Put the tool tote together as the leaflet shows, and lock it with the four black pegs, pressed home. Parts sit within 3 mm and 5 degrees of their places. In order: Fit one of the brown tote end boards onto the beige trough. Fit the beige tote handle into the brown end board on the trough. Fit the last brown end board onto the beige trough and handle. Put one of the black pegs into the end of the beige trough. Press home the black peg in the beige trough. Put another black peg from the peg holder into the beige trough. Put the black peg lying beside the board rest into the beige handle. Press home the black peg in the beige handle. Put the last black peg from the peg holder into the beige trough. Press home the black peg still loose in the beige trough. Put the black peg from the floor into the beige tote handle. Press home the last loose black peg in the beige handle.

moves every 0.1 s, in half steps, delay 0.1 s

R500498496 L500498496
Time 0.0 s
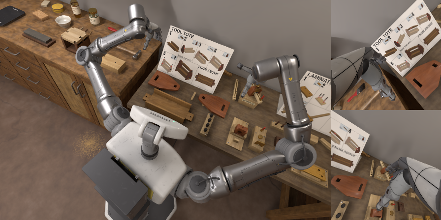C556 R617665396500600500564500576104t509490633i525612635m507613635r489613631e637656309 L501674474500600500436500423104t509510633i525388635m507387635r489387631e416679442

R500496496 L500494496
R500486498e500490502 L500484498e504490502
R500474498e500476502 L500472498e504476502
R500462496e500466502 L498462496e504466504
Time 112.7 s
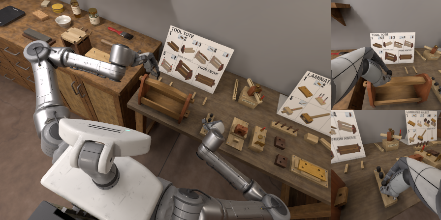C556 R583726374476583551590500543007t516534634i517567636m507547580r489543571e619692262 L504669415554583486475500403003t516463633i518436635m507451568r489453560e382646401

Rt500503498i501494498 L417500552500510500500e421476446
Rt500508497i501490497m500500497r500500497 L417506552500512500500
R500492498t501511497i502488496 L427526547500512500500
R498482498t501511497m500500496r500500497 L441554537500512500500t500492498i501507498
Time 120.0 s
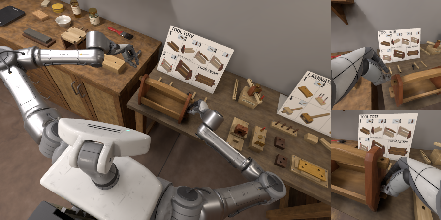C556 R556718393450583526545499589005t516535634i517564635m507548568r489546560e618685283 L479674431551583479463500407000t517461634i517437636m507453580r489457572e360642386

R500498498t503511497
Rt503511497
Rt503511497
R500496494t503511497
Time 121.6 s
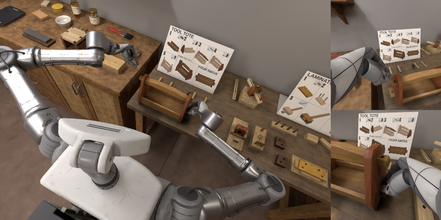C556 R556719393450583525545500589004t516536634i517565636m507548568r489547560e618686282 L479674431551583479463500407000t517461634i517437636m507453580r489457572e360642386

R500502498t503510497
Rt503510497
R500502498t503509497
Rt503509497
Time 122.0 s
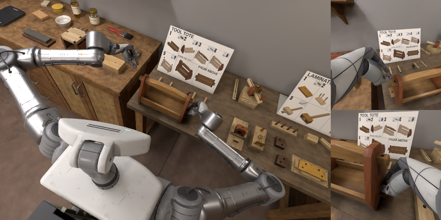C556 R556720393450583525545500589004t516536634i517565636m507548568r489547560e618687282 L479674431551583479463500407000t517461634i517437636m507453580r489457572e360642386

R500502498t503509497i502489496
R500504498498500500500t503509498
Rt503510498
R500502500t503510498
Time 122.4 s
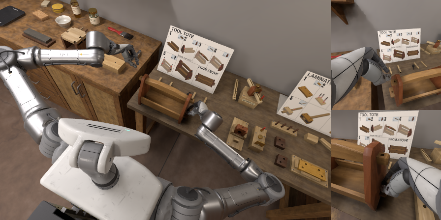C556 R556720393450583525545500589004t516536633i517564635m507548568r489547560e618687282 L479674431551583479463500407000t517461634i517437636m507453580r489457572e360642386

Rt503510497i501490497
R500502498t503510497
Rt503510497
R500502498500500502500t503510498
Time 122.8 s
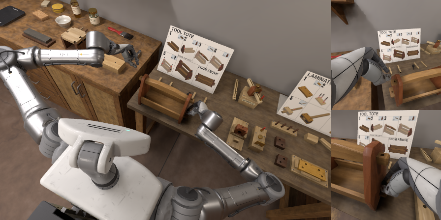C556 R556720393450583525545500589004t516536634i517564635m507548568r489547560e618687283 L479674431551583479463500407000t517461634i517437636m507453580r489457572e360642386

R500498498500500500500t503510498
Rt503510498
Rt503510497
Rt503510497
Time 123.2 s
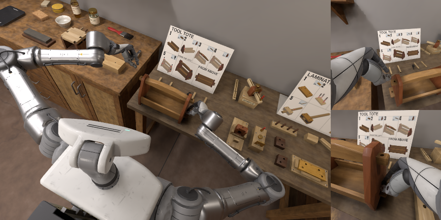C556 R556720393450583525545500589004t516536634i517565635m507548568r489547560e618687283 L479674431551583479463500407000t517461634i517437636m507453580r489457572e360642386

Rt503510497
Rt502508498i501491497
Rt501503499i500496499
R500498498t500499500i500501500
R500496498
R500494498i500501500
R498486498t500499500i500501500
R496478498t500497500i500502500
R494476492t499494500i500506500m500500502r500499503
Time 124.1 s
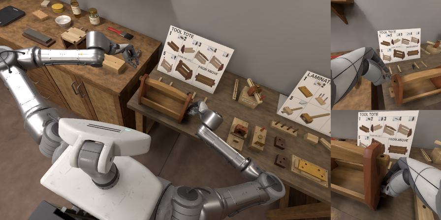C556 R556719393450583525545500589007t516534634i517567636m507548568r489547560e618686283 L479674431551583479463500407000t517461634i517437636m507453580r489457572e360642386

R490478486t499494500i499507500m500497505r500499505
R488484478m500500506r500499506
R489492474m500500504r500499506
R490502480t500499500m500502505r500499505
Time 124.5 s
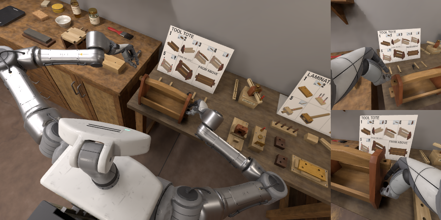C556 R554715391450583525545500589016t515528634i516574636m507547572r489546565e619684282 L479674431551583479463500407000t517461634i517437636m507453580r489457572e360642386

R494508488r500498504
R498510494m500500502
R500512496m500500502
R500512498i500501500
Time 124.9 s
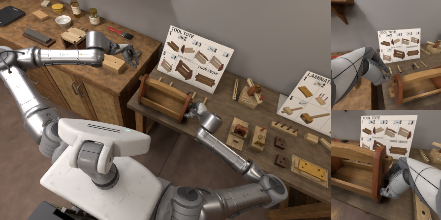C556 R552716388450583525545500589017t515527634i516574635m507548577r489543571e619685280 L479674431551583479463500407000t517461634i517437636m507453580r489457572e360642386

R500512498m500500502
R500514498
R500516498i499501500
R500518498m499499501
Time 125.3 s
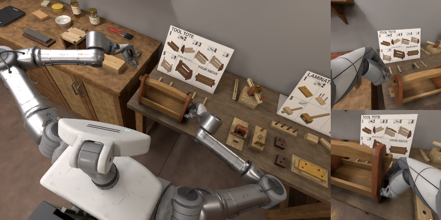C556 R552717388450583526545499589017t515527634i517574635m507548579r489543571e619687280 L479674431551583479463500407000t517461634i517437636m507453580r489457572e360642386

R498520498 L502500498t500502500i500498500
R498522496 L520500490500496500500t499506500i499495500
R500520496i498501501 L542498479500494500500t499509500i499492500
R500518498 L565498467500490500500t498510500i499490500
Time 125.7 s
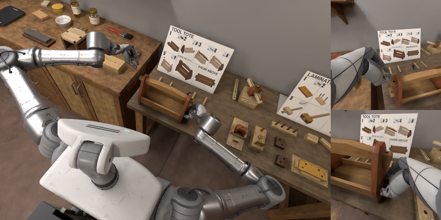C556 R552719388450583526545499589017t515527634i517575635m506547580r489543571e618688280 L481674430552583480464500407003t516463634i517436635m507453580r489457572e361643387

R498516498 L581498460500486500500
Ri498501500 L591498456500486500500
R500512496 L593500456500486500500
R506504492 L591500456502486500500e607520552
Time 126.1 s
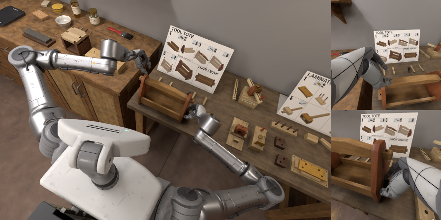C556 R552720388450583526545499589017t515527634i517574635m506547580r489543571e618689279 L497674423553583484472499404017t515473634i516426635m507453580r489457572e375649398

R516492488 L591498456502486500500e613514546
R532476487i498501500 L593498454500486500500e619512540
R546462485500502500500i499500500 L593498452500484500500e625508532
R562456485500506500500i500499500e521440464 L591500452500484500500e630506522
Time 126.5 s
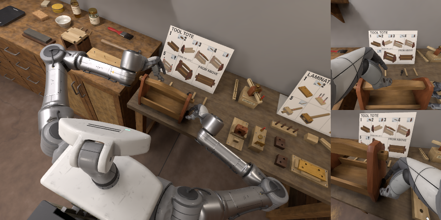C556 R556718387450583525545500589018t515527634i515576636m506547580r489543571e620685277 L518675414555583490483499401018t515473634i516426635m507453580r489457572e399653408

R576458485500508500500i501499500 L591500454500486500500e628506514
R584458488500506500500 L591500456502486500500e628500504
R584460488500506500500 L589502458502486500500e624496492
R584458486500508500500 L589502456500486498500
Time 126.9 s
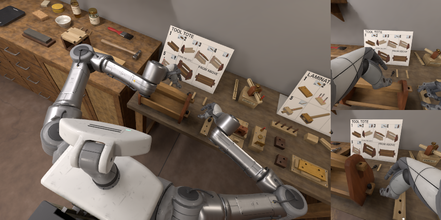C556 R573709384451583527549500587017t515527634i516575636m506547580r489543571e624671267 L539675405555583497495499400018t515473634i516426635m507453580r489457572e428653411

R582458486500508500500 L587504454500484498500
R582460486500506500500 L585514456502484500500e615502468
R584462486500506498500 L581526458502486500500e605504466
R584464486500508498500 L573542461500488498500
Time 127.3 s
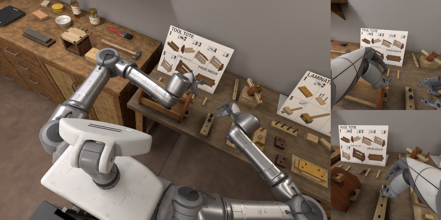C556 R592700381452582530553500585017t515527634i517575636m506547580r489543571e625659257 L559677395555583503506500400018t515473634i516426635m507453580r489457572e454653406

R584464486500508498500 L567556467500490498500
R580466484500506500500 L555572473500492498500e565538465
R578466484500506500500 L544582477500494498500e551540469
R564472487500506498500 L536588481500496498500
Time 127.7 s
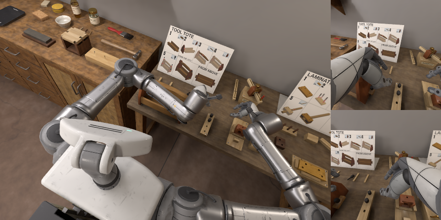C556 R611693378454582532557500582017t515527634i517575636m506547580r489543571e624650251 L575689388555583508514500401018t515473634i516426635m507453580r489457572e472658398

R546478491500504498500 L532590483500496498500
R522488494 L526582487500496498500
R504494498 L520570488e526538475
L514552490500498500500e518524480
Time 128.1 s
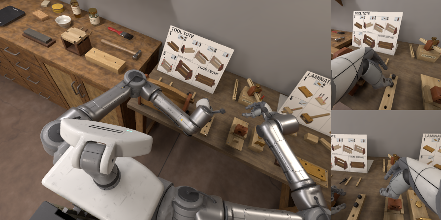C556 R622689376455583534560500580017t515527634i517575636m506547580r489543571e623647249 L582706385555583510518500402018t515473634i516426635m507453580r489457572e480670392

L508534492500498500500e514518484
L502516496
hold
L496498500
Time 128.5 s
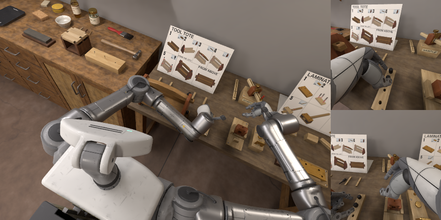C556 R622689376455583534560500580017t515527634i517575636m506547580r489543571e623647249 L586717383554583510519500402018t515473634i516426635m507453580r489457572e483673389

hold
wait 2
R496498498500502500500
R494498500
hold
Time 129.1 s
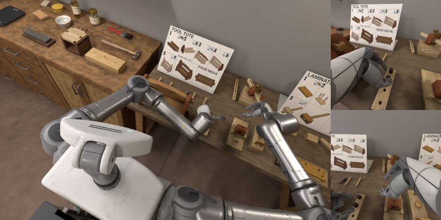C556 R622689376455583534560500580017t515527634i517575636m506547580r489543571e623647249 L586717383555583510519500402018t515473634i516426635m507453580r489457572e483673389

hold
hold
L498516500
L500532502
